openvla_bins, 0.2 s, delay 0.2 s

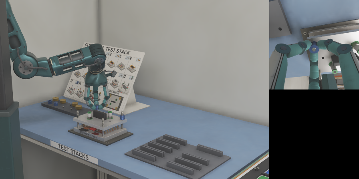R -156 66 1799, 1 96 29, 16 29 -94, 14, tips 0 -15 152, 13 8 152, -13 7 152. Base. Camera 641, 0 -96 -27

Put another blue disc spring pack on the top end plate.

128 129 128 128 128 128 0 128 126 129 130 128 129 126 129 129 128 128 128
